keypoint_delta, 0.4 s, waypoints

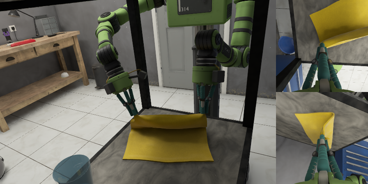R -67 368 627, 29 90 -33, -23 40 89, 6. L 171 361 575, -15 94 -30, -99 -14 4, 4. Camera 1172, -6 42 91, 99 14 0

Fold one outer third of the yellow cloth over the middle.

R502550494491508515494501505 L491552478524512532515508535
